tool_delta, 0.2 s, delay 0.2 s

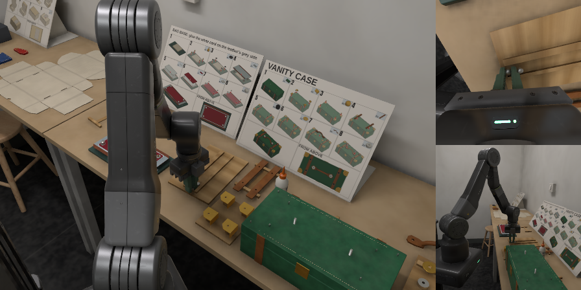R -79 813 790, 0 100 0, 70 0 72, 12. Base. Camera 834, 0 64 77, 100 0 0

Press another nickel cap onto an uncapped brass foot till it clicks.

R508497476500500499488
